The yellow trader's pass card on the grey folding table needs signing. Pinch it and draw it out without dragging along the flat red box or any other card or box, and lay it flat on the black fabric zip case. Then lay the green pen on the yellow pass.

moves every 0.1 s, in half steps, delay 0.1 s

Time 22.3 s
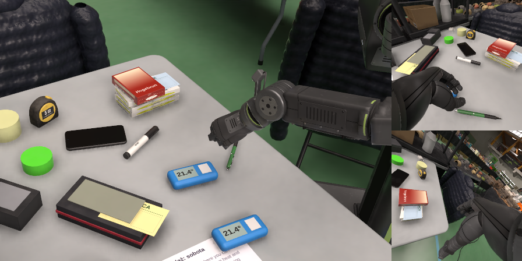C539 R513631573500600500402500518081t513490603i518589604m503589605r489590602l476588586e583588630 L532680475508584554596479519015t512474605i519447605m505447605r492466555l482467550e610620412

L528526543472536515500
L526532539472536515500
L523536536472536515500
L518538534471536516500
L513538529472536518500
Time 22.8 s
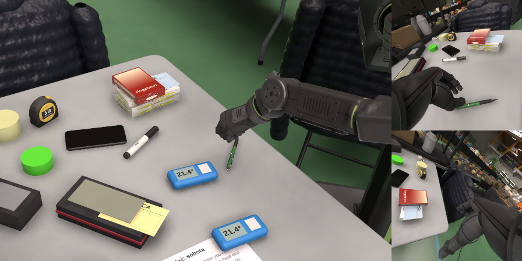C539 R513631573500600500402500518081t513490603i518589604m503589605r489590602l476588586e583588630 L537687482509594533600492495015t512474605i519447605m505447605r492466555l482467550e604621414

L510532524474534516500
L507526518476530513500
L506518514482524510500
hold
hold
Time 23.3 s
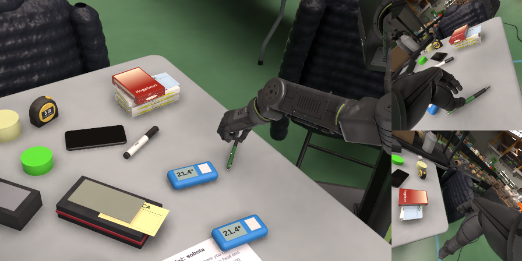C539 R513631573500600500402500518081t513490603i518589604m503589605r489590602l476588586e583588630 L538693486505599514596499473015t512474605i519447605m505447605r492466555l482467550e599624415

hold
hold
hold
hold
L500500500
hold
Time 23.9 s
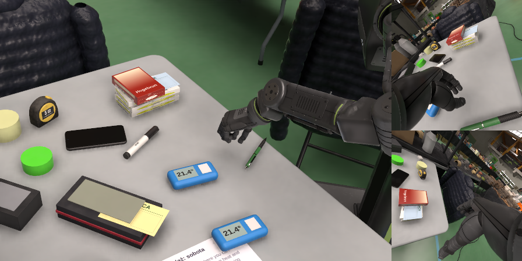C539 R513631573500600500402500518081t513490603i518589604m503589605r489590602l476588586e583588630 L538693486504599513596499472015t512474605i519447605m505447605r492466555l482467550e599624415

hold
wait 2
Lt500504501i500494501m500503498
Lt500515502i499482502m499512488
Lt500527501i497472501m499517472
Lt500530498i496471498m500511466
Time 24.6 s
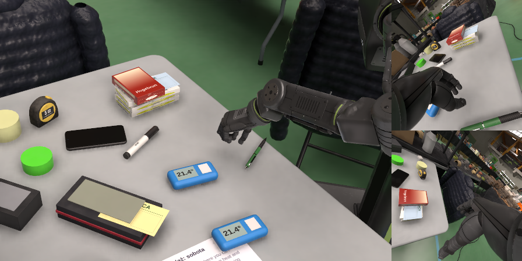C539 R513631573500600500402500518081t513490603i518589604m503589605r489590602l476588586e583588630 L538694486504599513596499472025t512483606i519436607m504455598r492466555l482467550e599624415

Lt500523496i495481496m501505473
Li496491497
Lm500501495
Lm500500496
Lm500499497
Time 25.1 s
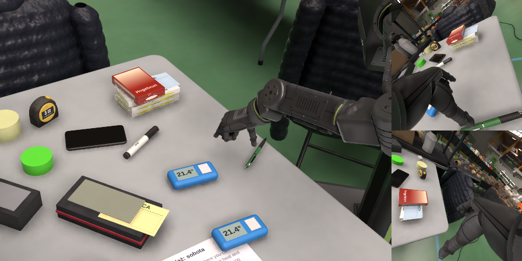C539 R513631573500600500402500518081t513490603i518589604m503589605r489590602l476588586e583588630 L538694486504599513596499472060t512510603i513412604m505464565r492466555l482467550e599624415

hold
hold
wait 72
L514502502499504501500t501491500i500505501
L528506502499510501500t501487497i500510499
L547514503499516501500t500483490i499511496
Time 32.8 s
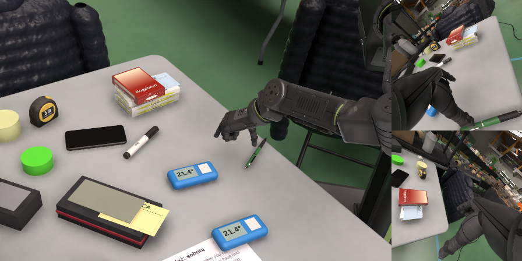C539 R513631573500600500402500518081t513490603i518589604m503589605r489590602l476588586e583588630 L540694486504599513595500470050t513503603i513417605m505463563r492466555l482467550e600624415

L558522503500518500500t500487488i500512489
L564532503500520500500t500489491i500511488
L561538503500520500500t501489495i501510491
L544540503499520501500t501490498i501510496
L528538502500516500500t501495499
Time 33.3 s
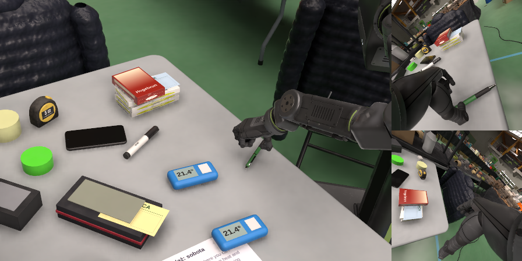C539 R513631573500600500402500518081t513490603i518589604m503589605r489590602l476588586e583588630 L551701487505599511590500457022t514484591i514435591m505463563r492466555l482467550e605623414

L514532502500510500500i500505500
L507526501i501504500
L504518501i500503500
L501514501t500498500
Lt499499500i500502500
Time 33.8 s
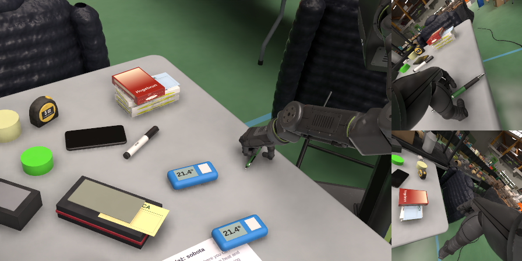C539 R513631573500600500402500517081t513490603i518589604m503589605r489590602l476588586e583588630 L553707487506599511588500453016t514482590i514442591m505463563r492466555l482467550e603625414

Lt500496499i501505499m500500498r500500499l500500499
Lt500500501i500501500m500500499r500501500
Lt500497499i500502499r500500499
Lt500494499i500503499m500500497r500500497l500500498
Lt500496499
Lt500497500i500503500l501500498
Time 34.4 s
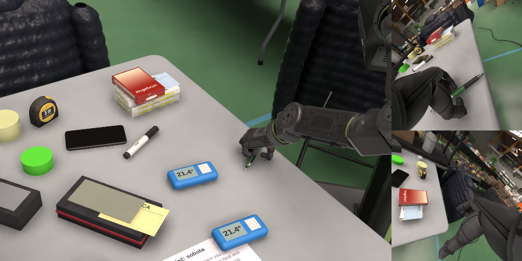C539 R513631573500600500402500518081t513490603i518589604m503589605r489590602l476588586e583588630 L553707487506599511588500453009t514476589i515446590m505463560r492466553l482467548e603625414

Lt500498500i500503500m500500497r500500498l501500498
Lr500500498
Lt500498500i500503500m500500497r500500498l500500498
Lt500498500i500503500r500500498l500500498
Lm500499498r500499498
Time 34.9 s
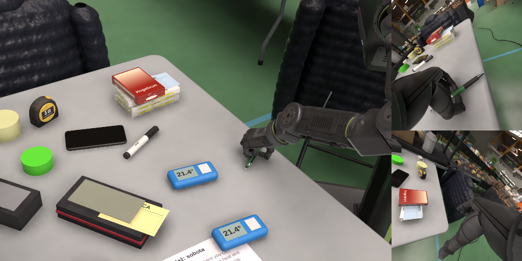C539 R513631573500600500402500518081t513490603i518589604m503589605r489590602l476588586e583588630 L553707487506599511588500453003t514473589i515451590m505463555r492466550l482467545e603625414

Lt500498500m500499499l500499499
Lt500498500i500502500
Lt500497500m500500501r500499500
L501498501t501497500
L501492501i501503499
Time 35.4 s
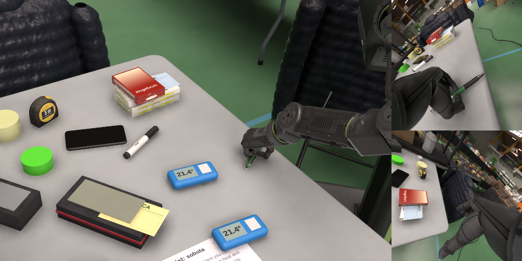C539 R513631573500600500402500518081t513490603i518589604m503589605r489590602l476588586e583588630 L553707487506599511588500453001t514471590i515452591m505463555r492465549l482466544e603625414

L501482501
L497466497t500497499
L491450492t500498499i500502499l500500501
L477430478m500500501r500500501
L464418468
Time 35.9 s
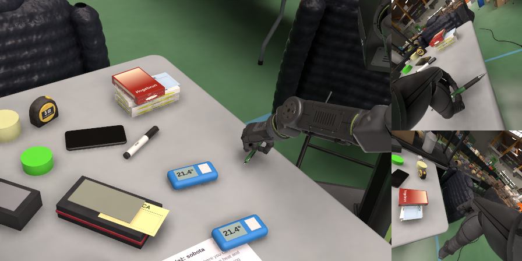C539 R513631573500600500402500518081t513490603i518589604m503589605r489590602l476588586e583588630 L551699485506599511588500453001t514471590i516452591m505463555r492465549l482466545e607622413

L470436474500502500500m500501502
L483464486
hold
hold
hold
